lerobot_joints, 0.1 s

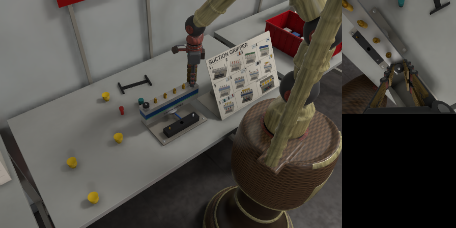R joints -7 -1 36 107 0 37 140, 477 54 166, 0 0 -100, 73 -69 0, 26. Torso joints 284. Base. Camera -195 831 1018, 50 -48 -72, -70 -72 -1
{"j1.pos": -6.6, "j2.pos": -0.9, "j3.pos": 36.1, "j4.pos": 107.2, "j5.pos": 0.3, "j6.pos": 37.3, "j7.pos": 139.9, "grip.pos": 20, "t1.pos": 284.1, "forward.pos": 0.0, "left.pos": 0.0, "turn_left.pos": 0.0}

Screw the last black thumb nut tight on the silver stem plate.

{"j1.pos": -6.6, "j2.pos": -1.0, "j3.pos": 36.1, "j4.pos": 107.3, "j5.pos": 0.2, "j6.pos": 37.4, "j7.pos": 140.4, "grip.pos": 44, "t1.pos": 284.2, "forward.pos": -0.1, "left.pos": -0.2, "turn_left.pos": 0.0}
